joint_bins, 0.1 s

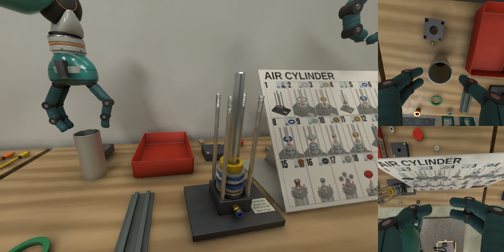R joints 114 86 -90 90 -68 99 -62, 442 -379 306, 0 0 -100, 0 -100 0, 29, tips 0 -24 129, 12 22 130, -12 22 130. L joints 98 47 -84 69 -78 85 -49, 566 180 145, 0 0 -100, 0 -100 0, 68, tips 0 43 145, 12 -42 147, -12 -42 147. Torso joints 487. Base. Head -9 17. Camera 201 -14 239, 94 -14 -30, -15 -99 0

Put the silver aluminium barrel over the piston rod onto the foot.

128 128 128 128 128 128 128 58 128 128 128 128 128 128 128 128 128 128 128 128 128 128 128 128 138 128 128 128 128 128 128 128 128 128 128 128 128 128 128 128
